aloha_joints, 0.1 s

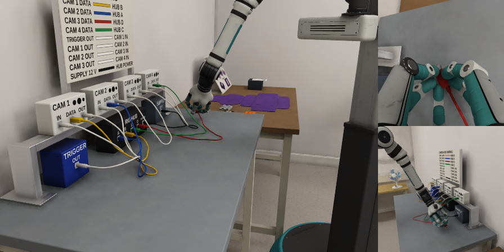R joints -64 77 76 -74 41 -41, 469 489 51, 65 -12 -75, -74 13 -66, 22, tips 0 -18 144, 14 -5 143, 14 12 144, -15 14 144, -15 -5 143. Torso joints 930. Base. Camera -789 1200 401, 84 -45 -29, -47 -88 0
[-1.125, 1.349, 1.324, -1.289, 0.720, -0.716, 0.14, 0.000, -0.018, 0.144, 0.014, -0.005, 0.143, 0.014, 0.012, 0.144, -0.015, 0.014, 0.144, -0.015, -0.005, 0.143, 0.930, 0.000, 0.000, 0.000]

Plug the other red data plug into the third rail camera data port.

[-1.150, 1.196, 1.563, -1.502, 0.673, -0.584, 0.02, 0.000, -0.009, 0.139, 0.003, -0.001, 0.135, 0.001, 0.002, 0.135, -0.002, 0.003, 0.135, -0.004, -0.001, 0.136, 0.930, 0.000, 0.000, 0.000]
